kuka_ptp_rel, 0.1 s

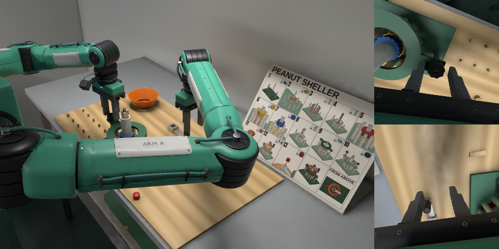R joints 81 37 -76 93 -98 98 -28, 631 -190 131, 0 0 -100, -99 14 0, 45. L joints 74 27 -72 111 80 -105 -100, 505 61 124, -1 0 -100, 1 100 0, 42. Torso joints 630. Camera -71 -777 723, 63 55 -54, 66 -75 1

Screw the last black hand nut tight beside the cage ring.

L: PTP_REL {A1 -0.34, A2 -0.15, A3 0.42, A4 0.07, A5 -0.20, A6 -0.32, A7 6.68}
